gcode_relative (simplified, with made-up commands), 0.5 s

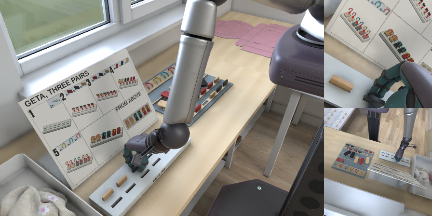R 419 403 42, 7 2 -100, 98 -16 7, 19, tips 15 29 124, 23 63 125, 6 63 125, -10 40 64, -21 39 57. Base. Camera 58 839 703, 41 -67 -61, -85 -52 0

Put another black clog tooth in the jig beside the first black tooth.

G91 G1 X1.5 Y-42.2 Z43.4 A-0.6 B0.0 C0.5 S19.2
M100 (thumb) -0.3 2.6 -0.1
M100 (middle) 0.0 1.2 0.2
M100 (ring) 0.1 -0.4 1.0
M100 (little) 0.0 0.1 1.3
